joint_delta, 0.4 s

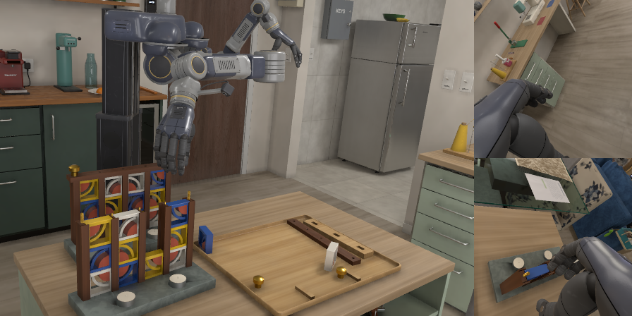R joints 0 94 87 125 -73 -62 -38, 206 -529 269, 2 3 -100, -4 -100 -3, 44, tips 15 17 124, 21 76 126, 4 77 125, -13 77 122, -27 79 109. L joints 70 83 -35 100 75 -110 16, 430 384 444, 0 0 -100, -100 0 0, 96, tips 15 12 123, 21 -106 124, 4 -106 125, -13 -107 122, -28 -104 102. Torso joints 610. Base. Camera 402 -1561 604, -6 96 -28, 99 9 7

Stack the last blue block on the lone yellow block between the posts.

R364438549493380572866499t500500501i500500500m500499500r500501500l500500500 L500499500501500500500500t500500500 B500500500
